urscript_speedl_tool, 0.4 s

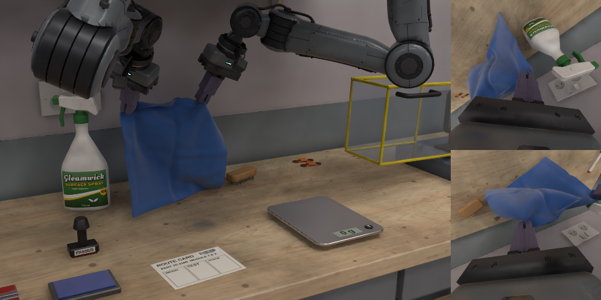R -54 258 1299, -49 86 14, -78 -36 -51, 3. L -211 255 1190, -23 85 48, -89 -38 25, 3. Base. Camera 510, 0 29 96, 100 0 0

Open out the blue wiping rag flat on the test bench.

speedl(in_tool([-0.037, 0.033, -0.066, -0.12, -0.14, 0.03]), a=5) # right
rq_move(255) # right
speedl(in_tool([-0.032, 0.053, -0.049, -0.08, -0.06, 0.06]), a=5) # left
rq_move(255) # left
set_base([0.000, 0.000, 0.000])
